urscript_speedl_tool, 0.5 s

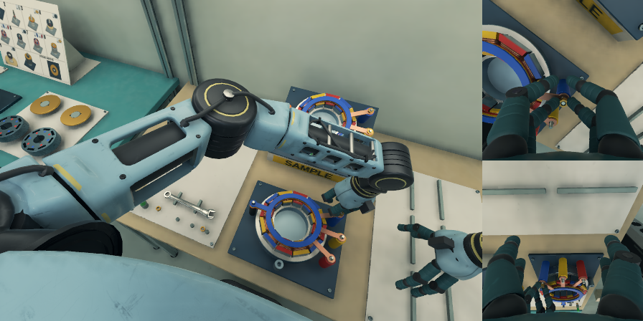R 378 544 97, -24 97 10, -38 0 -92, 112, tips 19 -66 132, 19 66 131, -19 66 131, -19 -66 131. L 253 556 228, -3 100 8, 97 1 23, 9, tips 18 12 131, 19 -13 131, -19 -11 130, -19 14 131. Base. Camera 1531, 0 83 55, 100 0 0

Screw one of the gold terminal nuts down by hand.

speedl(in_tool([0.000, 0.000, 0.000, 0.00, 0.00, 0.00]), a=5) # right
rq_move(0) # right
set_thumb([0.000, 0.000, 0.000]) # right
set_index([0.000, 0.000, 0.000]) # right
set_middle([0.000, 0.000, 0.000]) # right
set_ring([0.000, 0.000, 0.000]) # right
speedl(in_tool([0.000, 0.000, 0.000, 0.00, 0.00, 0.00]), a=5) # left
rq_move(193) # left
set_thumb([0.000, 0.023, -0.002]) # left
set_index([0.000, -0.022, -0.001]) # left
set_middle([0.000, -0.030, 0.003]) # left
set_ring([0.000, 0.023, 0.001]) # left
set_base([0.000, 0.000, 0.000])
